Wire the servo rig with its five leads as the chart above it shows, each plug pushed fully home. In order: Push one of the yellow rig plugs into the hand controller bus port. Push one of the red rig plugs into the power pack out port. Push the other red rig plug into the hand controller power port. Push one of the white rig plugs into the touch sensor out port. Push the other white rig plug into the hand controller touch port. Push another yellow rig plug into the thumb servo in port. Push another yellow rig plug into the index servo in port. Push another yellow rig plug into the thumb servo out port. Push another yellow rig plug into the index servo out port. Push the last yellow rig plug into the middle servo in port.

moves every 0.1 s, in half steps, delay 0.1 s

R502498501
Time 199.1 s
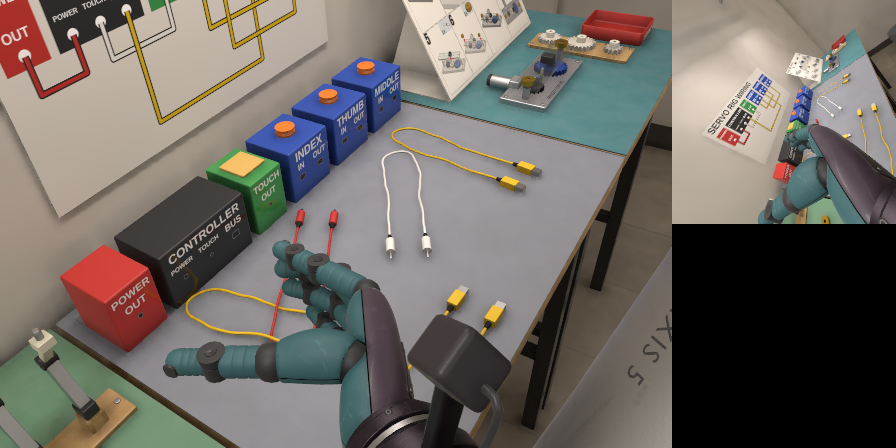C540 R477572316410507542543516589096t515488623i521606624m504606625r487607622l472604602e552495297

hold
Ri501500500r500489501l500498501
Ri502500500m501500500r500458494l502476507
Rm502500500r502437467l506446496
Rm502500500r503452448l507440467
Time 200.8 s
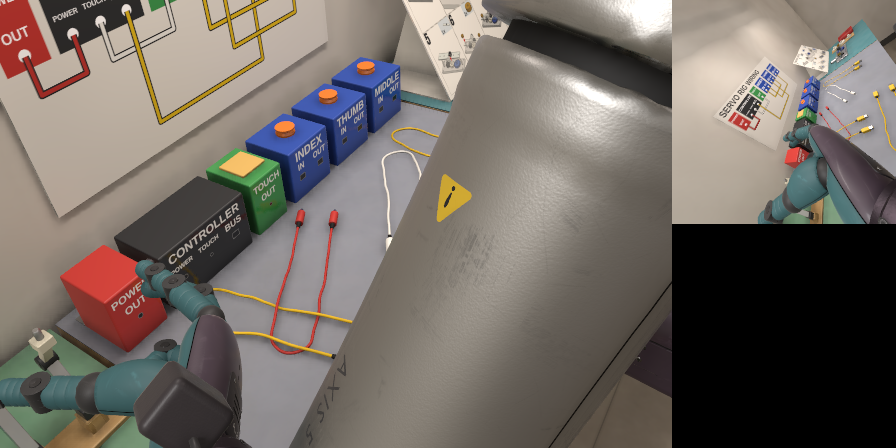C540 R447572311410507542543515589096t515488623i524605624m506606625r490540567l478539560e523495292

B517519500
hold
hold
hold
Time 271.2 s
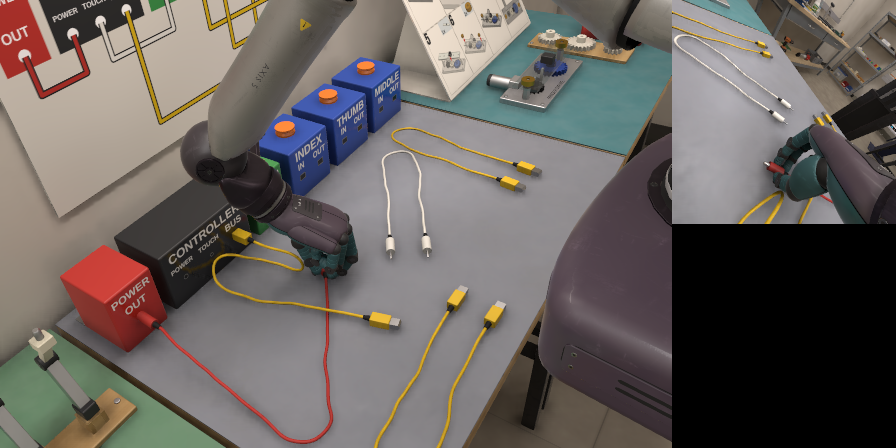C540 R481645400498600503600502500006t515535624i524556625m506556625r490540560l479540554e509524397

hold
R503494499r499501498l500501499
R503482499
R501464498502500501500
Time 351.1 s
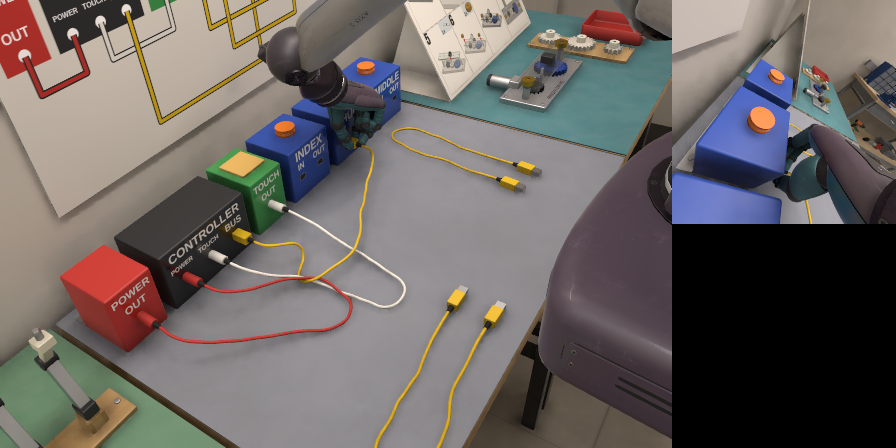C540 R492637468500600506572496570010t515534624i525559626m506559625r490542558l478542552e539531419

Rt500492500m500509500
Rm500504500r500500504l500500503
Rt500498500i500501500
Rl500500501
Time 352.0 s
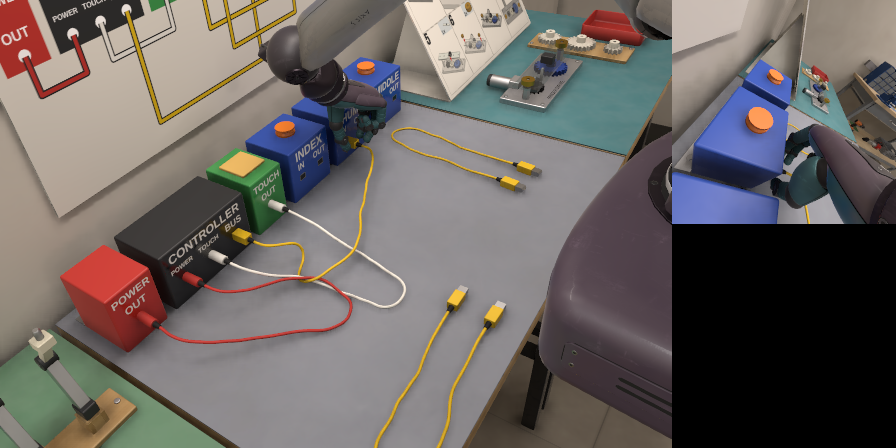C540 R492635468500600506572496570026t515527624i524567625m506567625r490540566l478539560e540529419

R541448463503506504500
R554444441507516508500
R563450412515530515500
R565462383521546523500
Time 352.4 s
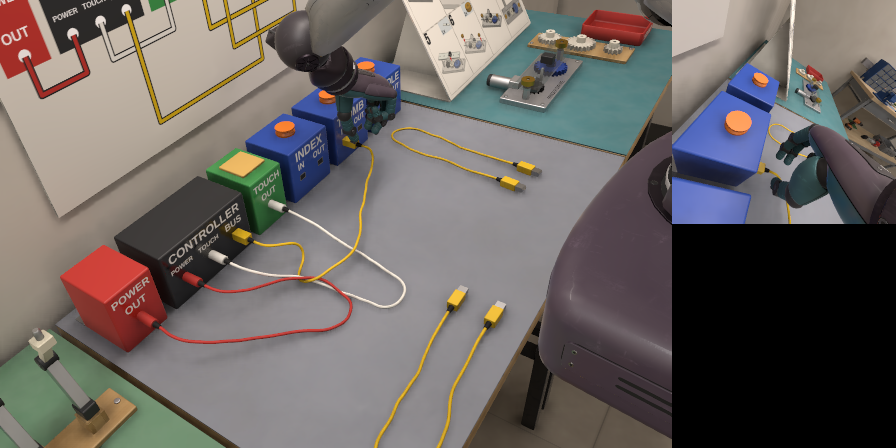C540 R498628462497600508575497566025t515527624i524567625m506567625r490540566l478539560e546519418

R562478356524562532500
R557490340519576536500e527458488
R554496329511584538500e529472493
R552500325499588534500
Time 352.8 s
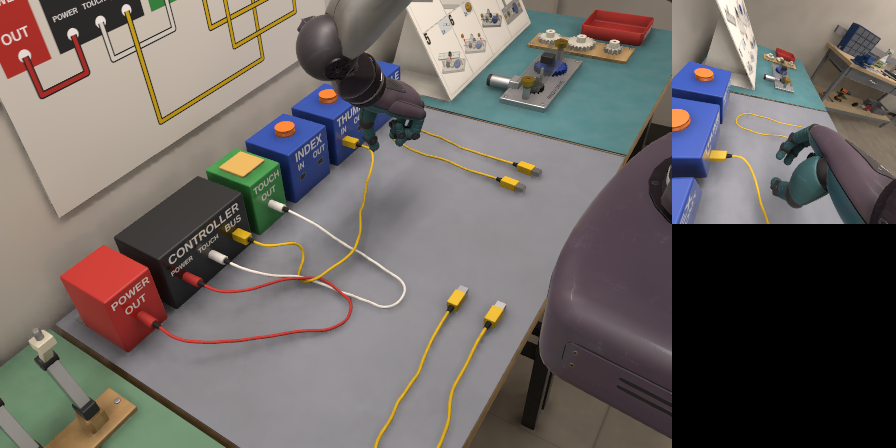C540 R506624441486596522592504540025t515527624i524567625m506567625r490540566l478539560e551511415

R550500324487590527500
R550504324478590520500
R547508325469590510500
R544516330465590501500
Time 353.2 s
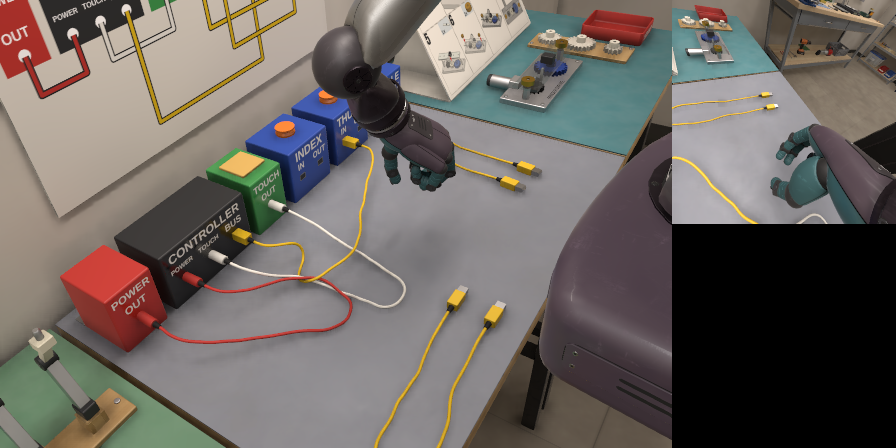C540 R514625415483595525598519494025t515527624i524567625m506567625r490540566l478539560e556509415

R540526337462588490500e515554527
R534536356464580482500e506570531
R527542382470566481500
R518542414477548483500
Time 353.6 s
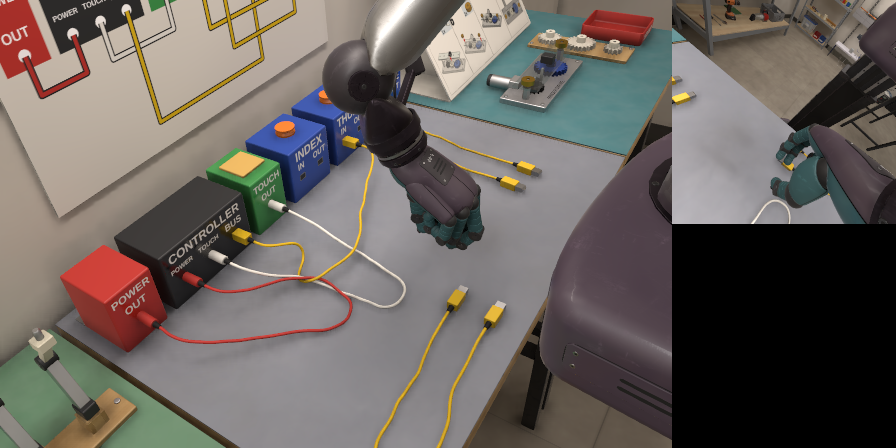C540 R520629391495599513586511449025t515527624i524567625m506567625r490540566l478539560e557517419

R511538444485530489500
R506530469
hold
hold
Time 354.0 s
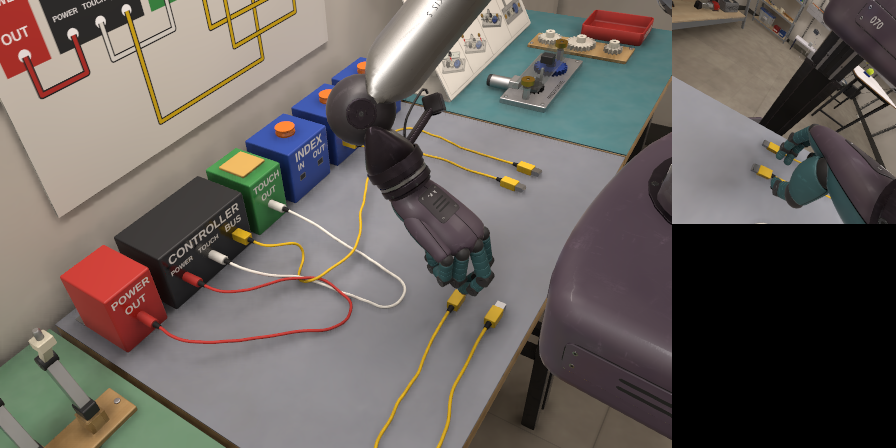C540 R522635382503600505576501435025t515527624i524567625m506567625r490540566l478539560e556524421

hold
hold
hold
R502508501
R503520502
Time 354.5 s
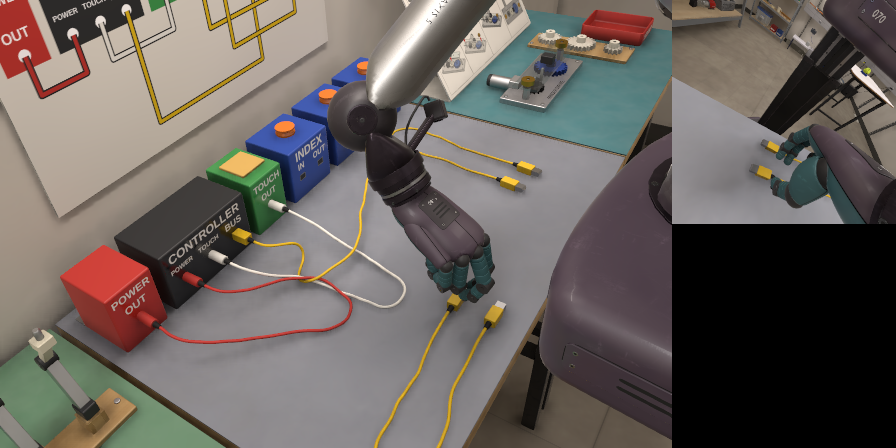C540 R522635381503600505576501435025t515527624i524567625m506567625r490540566l478539560e556524421

R503536502499500497500
R503546502
R502546501
R502540501
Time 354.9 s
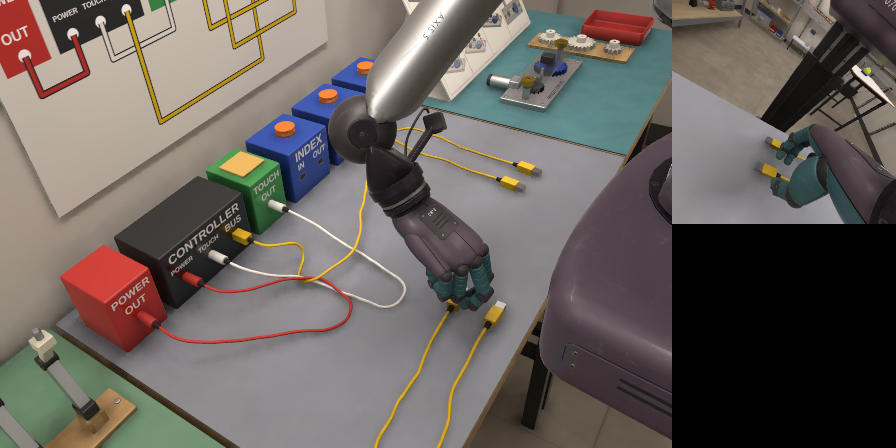C540 R523642382504600504576500435025t515527624i524567625m506567625r490540566l478539560e553529422

R503528499
R503518499
hold
hold
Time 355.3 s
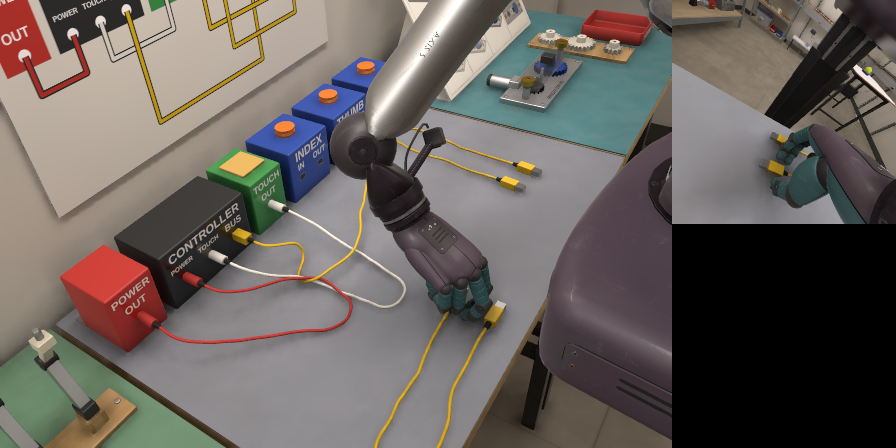C540 R523645382504600504576499435025t515527624i524567625m506567625r490540566l478539560e552532422

hold
R499502502t500504500i500496500m500496500
hold
R498500503i500495500
Rt500503500i500495500m500496500
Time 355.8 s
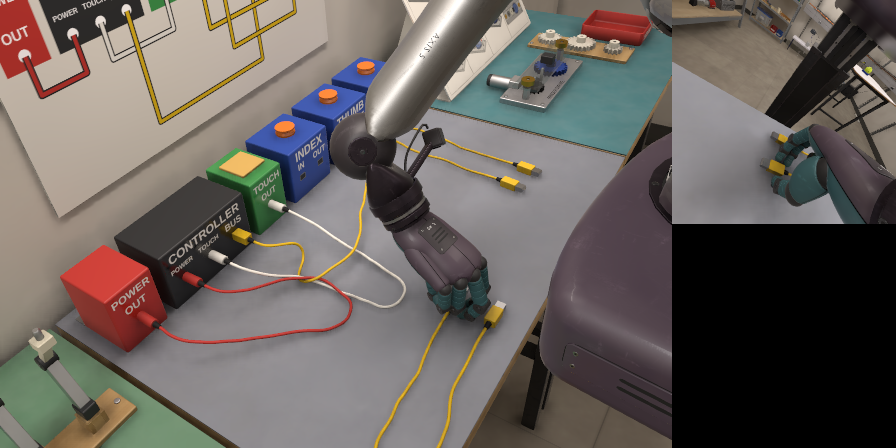C540 R523645382504600504576500435018t515530624i524563625m506563625r490540566l478539560e552532422

Rt500503500i500495500m500496501
Rt500503500i500495500m500496501
Rt500504500i500495500m500496500
Rt500499500i500499500m500498500
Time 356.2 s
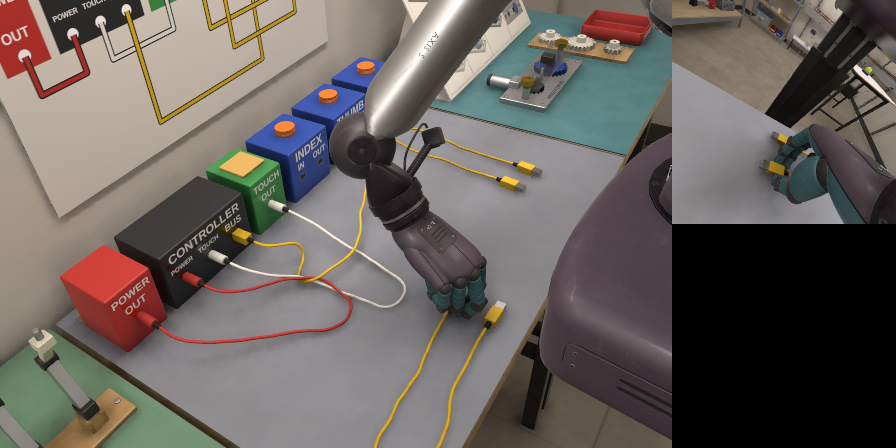C540 R523645382504600504576499435012t515532625i524558626m506559625r490540566l478539560e552532422

Rt501506498i499497499m500498499l500500499
Rt501513496i498495498m500495498r500500497l501500497
Rt502518494i498492497m499493497
Rr500500497l501501497
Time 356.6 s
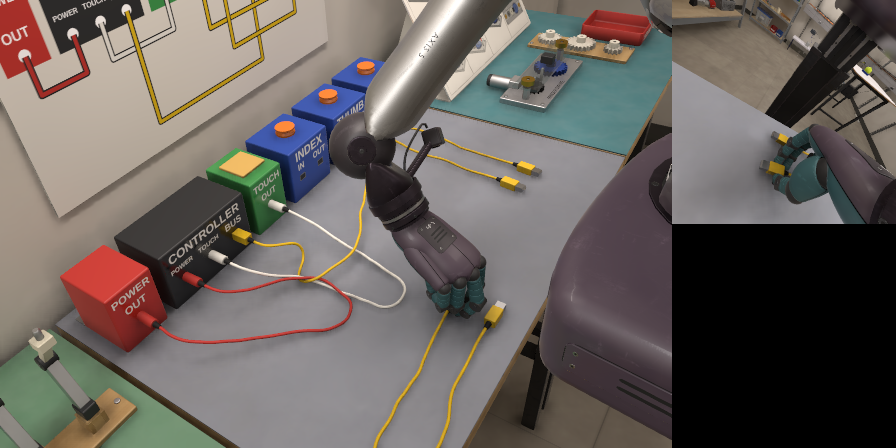C540 R522645382504600504576500435009t515534624i523558626m506558625r490540563l479539557e552532422

Rt502513496r500500497l501501497
Rt502511497i499493497m500495498
Rm500496498r500500497l500500498
Ri499493498l500500498
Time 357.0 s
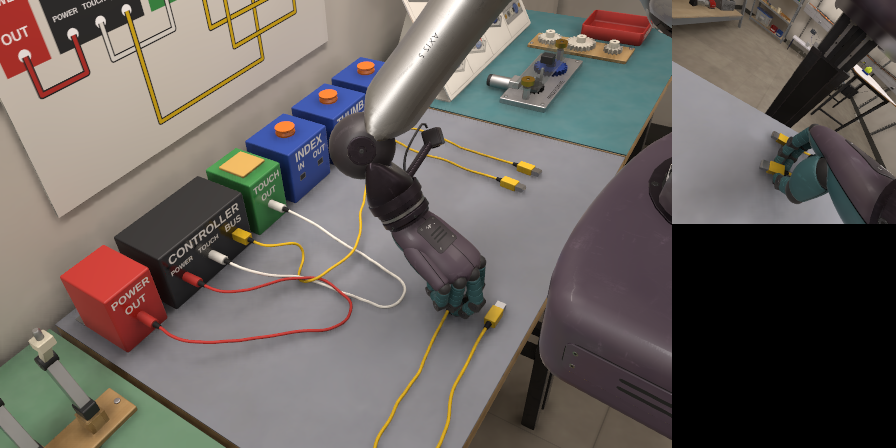C540 R522645382504600504576500435009t515533624i524558625m506558625r490540560l479540554e552532422

Rt501511497r500501497l500500498
hold
Rl500501499
Rr500501499l500501499
Rm500496499
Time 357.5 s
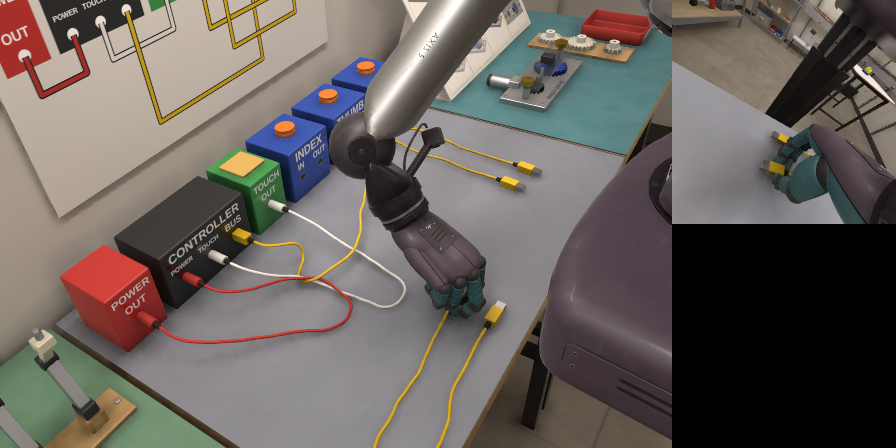C540 R522645382504600504576500435009t515533624i524557626m506558625r490542557l479541551e552532422

Rr499501499l500501499
R503492499
R503482499t502513496r500501499
R502464501502498501500t501511497r500501499
R497446505503494504500
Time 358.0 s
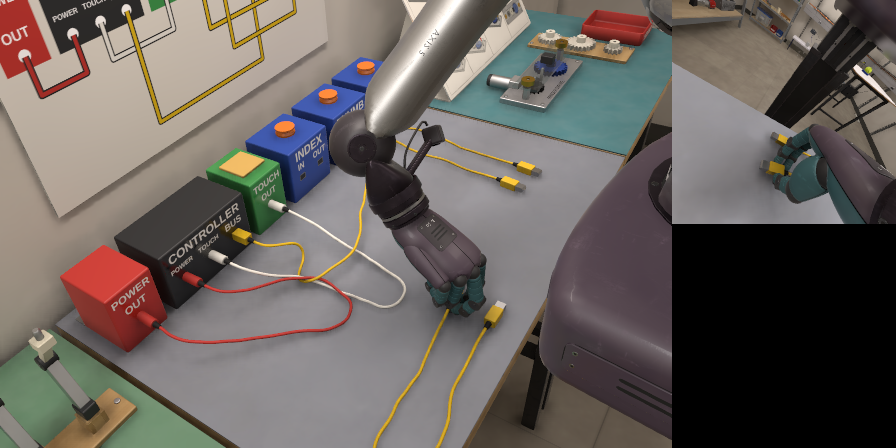C540 R522643383504600504576500435009t515534624i524558626m506558625r490543556l478542551e553530422

R488432518507482508500
R478424536513470514500t502511497
R461426558521450521500e502424476
R446434580528434525500e493426471
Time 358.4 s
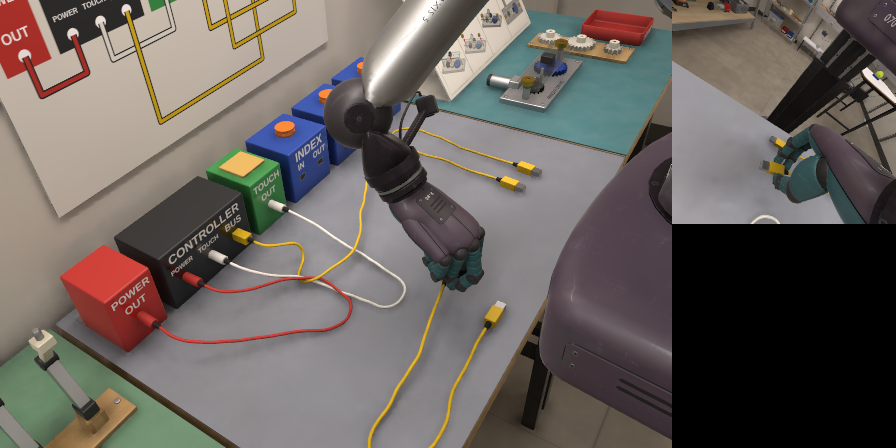C540 R519633387497599510584508446009t515534624i524558626m506558625r490543556l478542551e555520420

R433448600532418520500e475438470
R422460615534408512500e458452469
R412474625534402501500t502513496i498492497m500495498e439474473
R406486631529398489500t502514495i498491496m500494497e430494477
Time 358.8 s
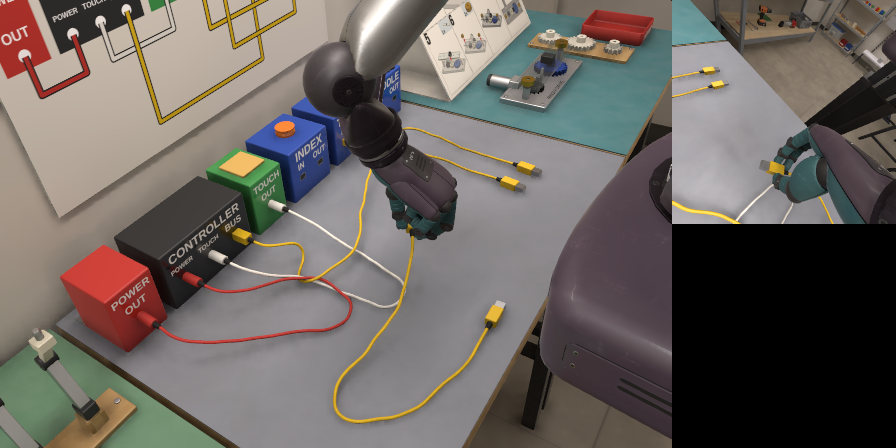C540 R508626404481596521597521490009t515534624i524558626m506558625r490543556l478542551e550511415

R405502633520398477500t502516495i498490496e426516484
R405512633510402466500m500494497e428532490
R409528626498408462500
R417538616490418460500
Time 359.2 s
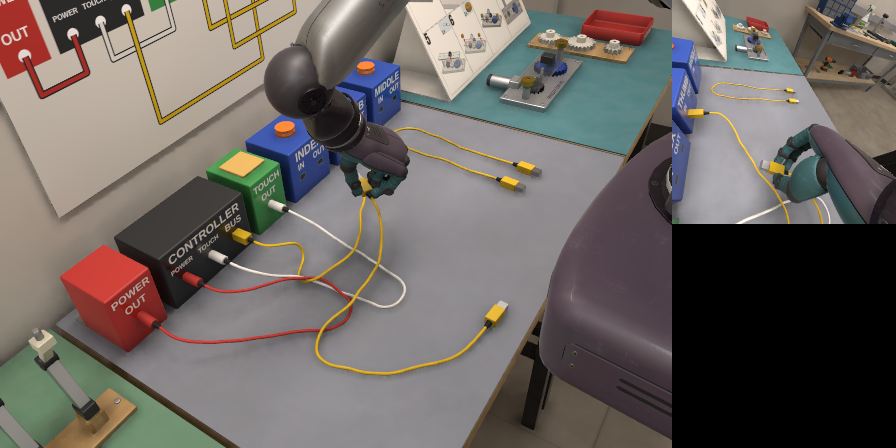C540 R493627424484597518591507542009t515534624i524557625m506558625r490543556l478542551e539515414

R430546596485434464500
R444546576486450472500
R461542549490468481500
R475534529
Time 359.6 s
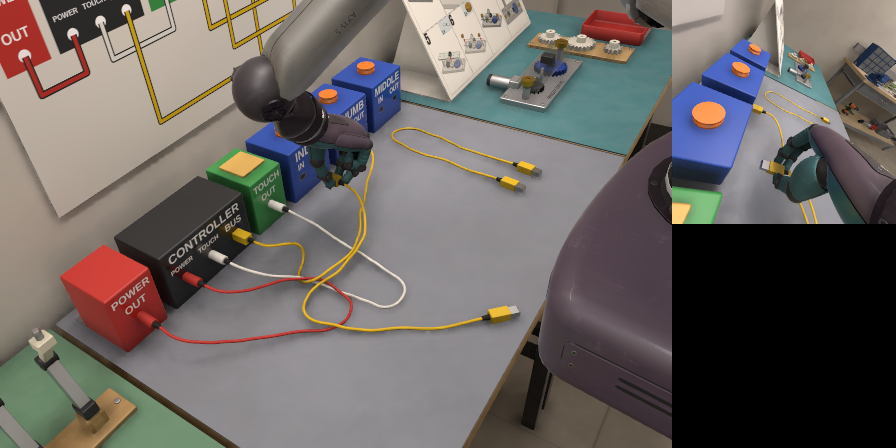C540 R484634437497600507574498567009t515534624i524557625m506558625r490543556l478542551e532524414

R488522514
Rt501511497i499493498m500496499
hold
Rm500496498
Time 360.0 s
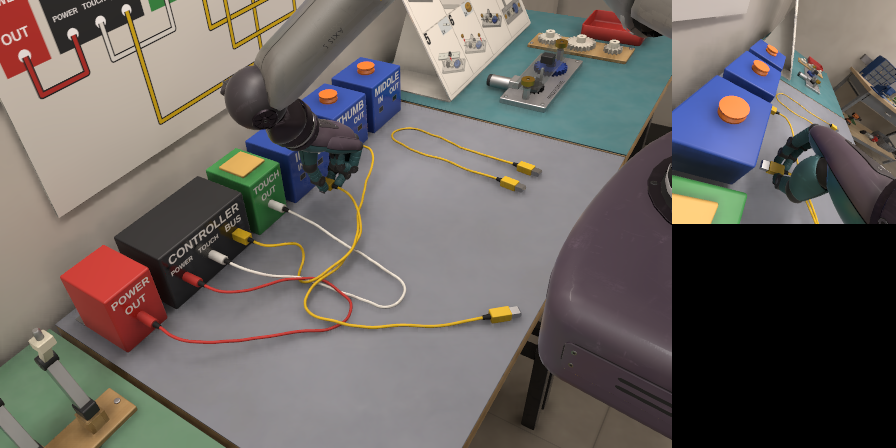C540 R482636439499600506572497569009t515534624i524558626m506558626r490543556l478542551e530527414

hold
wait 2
R500498500
R497500501
R494500503498502499500
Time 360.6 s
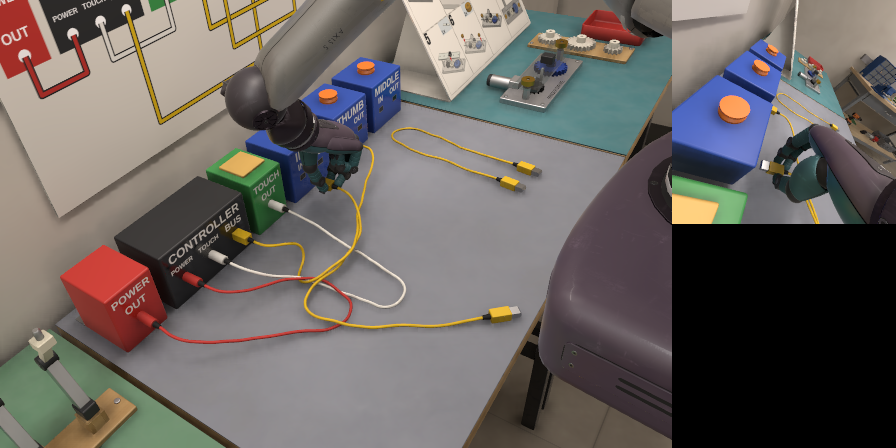C540 R482636439498600506572497569009t515534624i524557626m506558625r490543556l478542551e530527414

R490500506499502497500
R489498508499504497500
R489498508500504496500
R489498508
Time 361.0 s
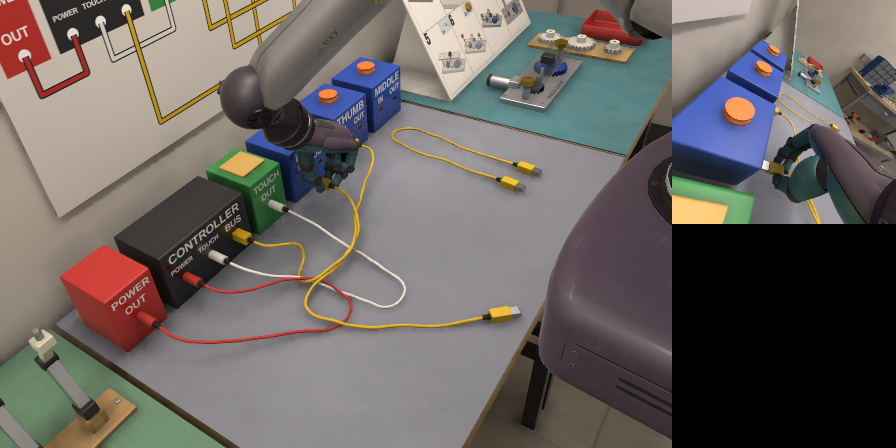C540 R480637440500600505573496568009t515534624i524557626m506558625r490543556l478542551e528528413

R489500508499502497500
R489498508
R489498508
R489498508
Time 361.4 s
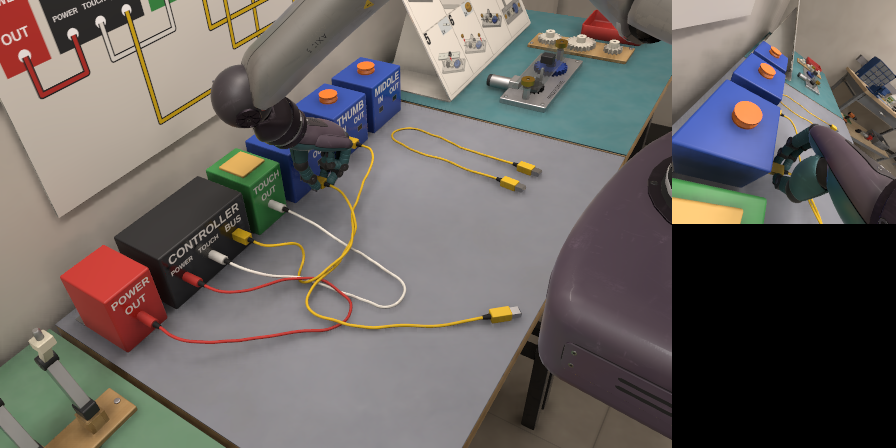C540 R479637441501600505574496567009t515534624i524557626m506558625r490543556l478542551e527530413

R489498508t502511496
R489498508
R487498507
R485498506t503512497i498492497m500495498
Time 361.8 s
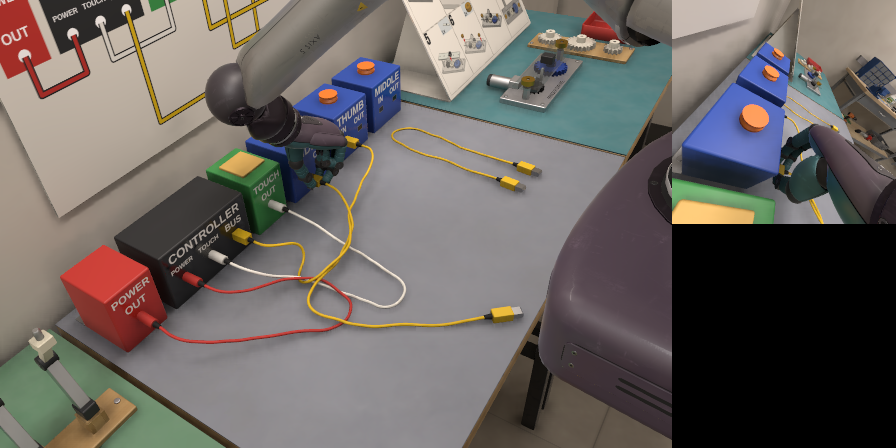C540 R477637442502600505574495567009t514534624i524557626m506558625r490543556l478542551e526531412

R484498505t504514496i498491496m500494497
R484498505t504515495i498490496m499493497
R484498505
R481498505i498489496
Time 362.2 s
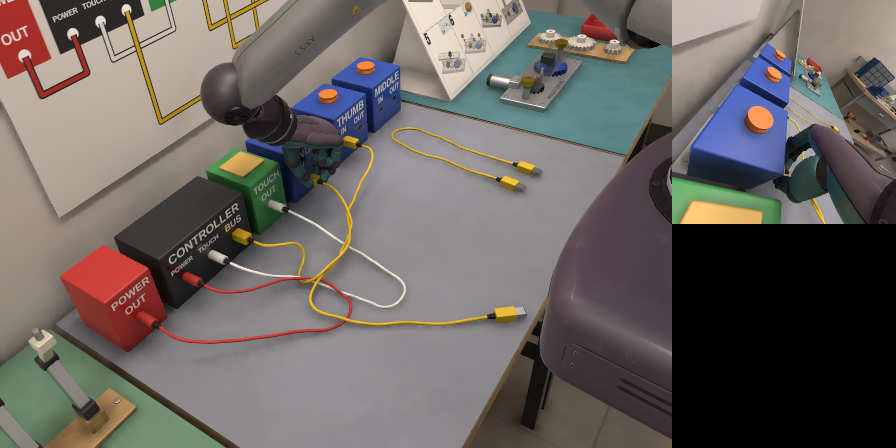C540 R476637443502600505574495567009t514535624i524558625m506559625r490543556l478542551e524532412

R481498505
R480496507501498503500
R481498505
R482496504
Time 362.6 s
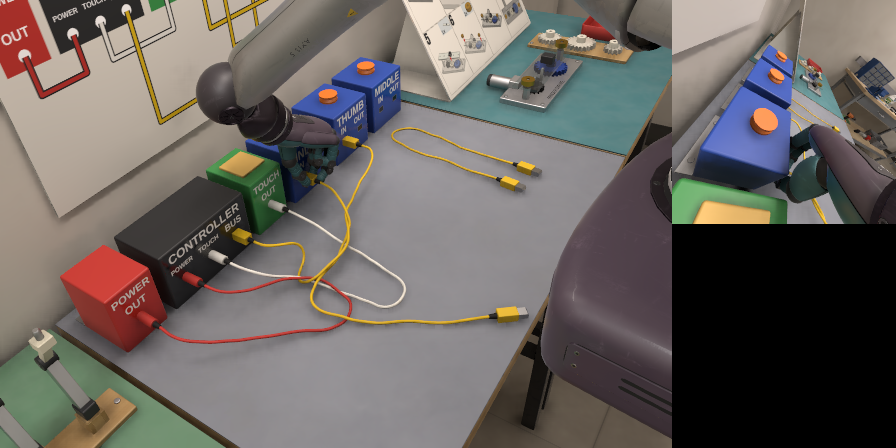C540 R474637444502600505574495567008t513535623i524558626m505559625r490543556l478542551e523533411

R479496504t503514495i498491496
R476496505
R476496507
R501498498501500503500
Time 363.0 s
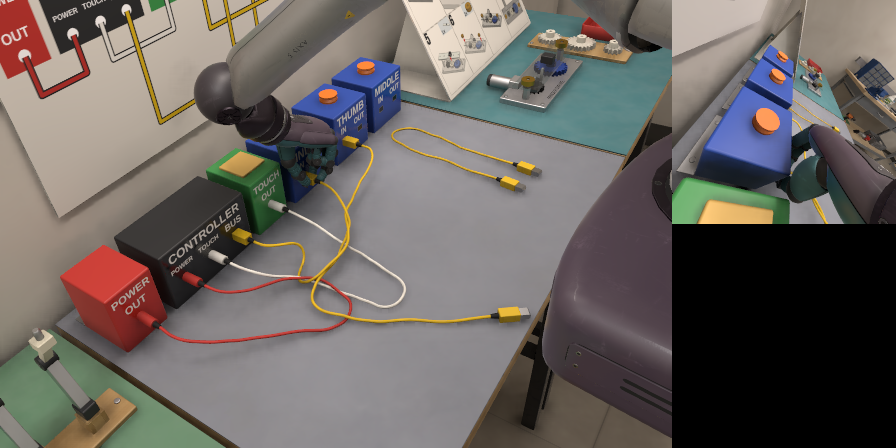C540 R474637444503600505574495567009t512537623i524560626m504561626r490543556l478542551e523534411

R503498499501498503500
hold
hold
hold
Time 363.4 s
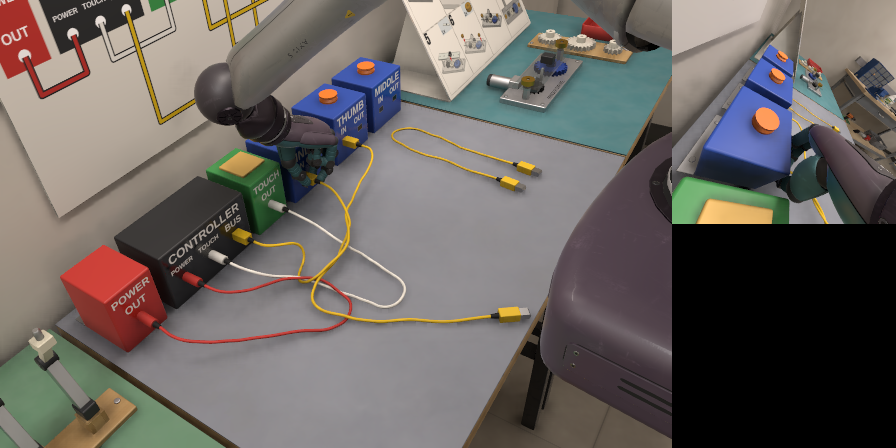C540 R474637443503600505574495567008t513537623i524560625m505561626r490543556l478542551e523533411

hold
R499496497501498503500
R501496498
R504496497
R504496497
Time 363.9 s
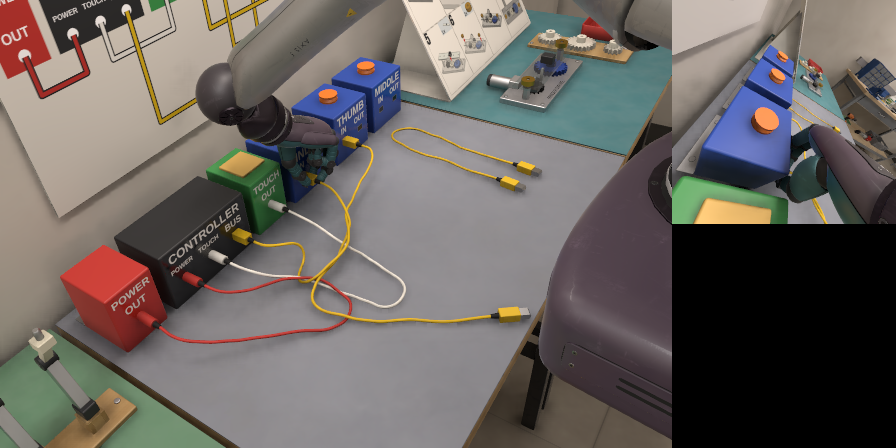C540 R474637443502600505573495568008t513536623i524559625m505560626r490543556l478542551e524532412

R504496497
hold
Rt502514495i498490497
hold
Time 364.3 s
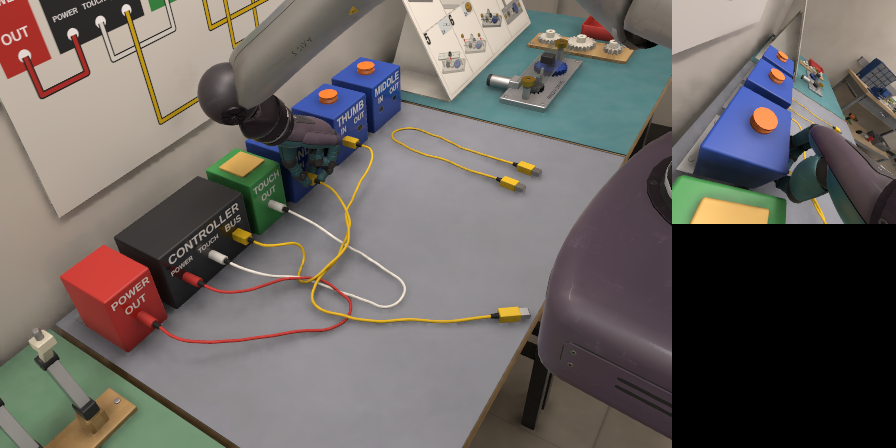C540 R475637443501600505573496568008t514536623i525559626m505560626r490543556l478542551e524532412

hold
Rt503512496i498491497m500493496r500500501l500500501
Rt502504499i499498499m501498498r500499504l500500503
Rt501494501i500505500m501505500r500498508l501498506
Rt501491501i500507500m501507500r500499506l501498507
Rt500491501i500507500m500507500r500500502
